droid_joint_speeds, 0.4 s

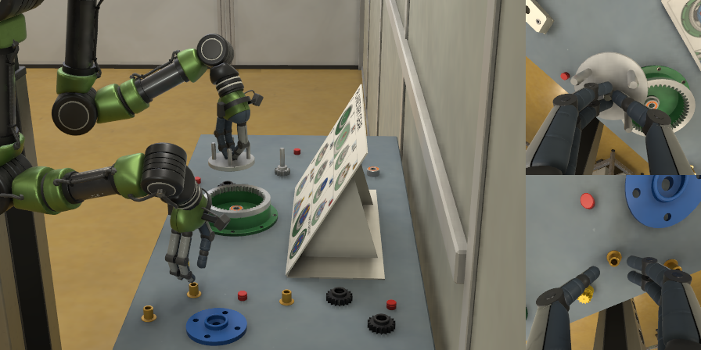R joints 9 -16 123 40 -97 109, 374 -198 59, 0 0 -100, -34 -94 0, 36, tips 0 -27 146, 12 26 146, -12 26 146. L joints 12 -17 134 28 -94 133, 363 242 114, -6 7 -100, 74 -67 -9, 0, tips 0 6 145, 12 -10 147, -12 -7 146. Torso joints 668. Base. Camera 748 -1570 852, -16 91 -39, 99 16 -2

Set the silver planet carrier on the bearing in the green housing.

[0.00, 0.00, 0.00, 0.00, 0.00, 0.00, 0.71, 0.000, 0.000, 0.000, 0.000, 0.000, 0.000, 0.000, 0.000, 0.000, -0.51, 0.07, -0.06, -0.23, 0.17, 0.39, 1.00, 0.000, 0.000, 0.000, 0.000, 0.000, 0.000, 0.000, 0.000, 0.000, 0.000, 0.000, 0.000, 0.000]
